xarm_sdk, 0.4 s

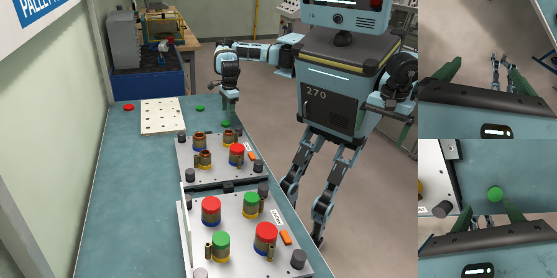R 383 -329 970, 1 0 -100, -36 -93 0, 69. L 373 294 1127, 0 0 -100, 0 -100 0, 110. Base. Camera 1248 476 1589, -57 -62 -55, -73 68 0
right.set_servo_cartesian([382.8, -329.5, 969.8, -179.7, -0.2, -21.1])
right.set_gripper_position(537)
left.set_servo_cartesian([372.6, 293.7, 1127.2, 179.9, 0.0, 0.0])
left.set_gripper_position(850)
base.move(0.0, 0.0, 0.0)

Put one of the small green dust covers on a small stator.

right.set_servo_cartesian([368.3, -346.4, 937.0, -179.7, 0.3, -9.3])
left.set_servo_cartesian([373.2, 293.8, 1127.1, 180.0, 0.0, 0.0])
base.move(0.0, -0.1, 0.0)
